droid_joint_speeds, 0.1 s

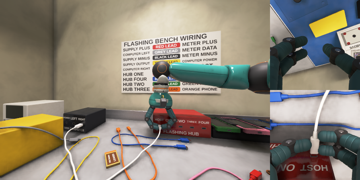R joints 67 72 -36 113 82 -97 -7, 466 -278 34, 2 2 -100, 51 86 3, 8, tips 0 -13 129, 12 12 130, -12 11 130. L joints 102 129 -58 128 -68 91 144, 336 436 235, 19 9 -98, -44 90 0, 24, tips 0 21 146, 12 -20 147, -12 -20 147. Torso joints 408. Base. Head -25 0. Camera 181 -38 190, 91 -42 0, -42 -91 0

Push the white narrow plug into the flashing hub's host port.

[0.01, -0.01, -0.01, -0.06, -0.01, 0.00, -0.05, 1.00, 0.000, 0.000, 0.000, 0.000, 0.000, 0.000, 0.000, 0.000, 0.000, 0.00, -0.01, 0.00, 0.00, 0.00, 0.00, 0.00, 0.81, 0.000, 0.000, 0.000, 0.000, 0.000, 0.000, 0.000, 0.000, 0.000, 0.000, 0.000, 0.000, 0.00, 0.00, 0.00]
